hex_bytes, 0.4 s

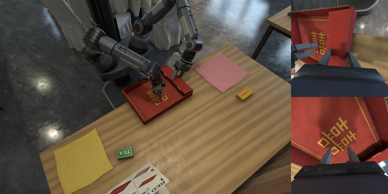R 20 881 616, 18 98 11, 6 -12 99, 51. L 124 872 711, -40 88 -26, 74 47 48, 56. Base. Camera 1706, -7 83 55, 100 8 0

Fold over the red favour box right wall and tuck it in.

84D74B8128A685CB0C7E38008008008008008007FA800800800
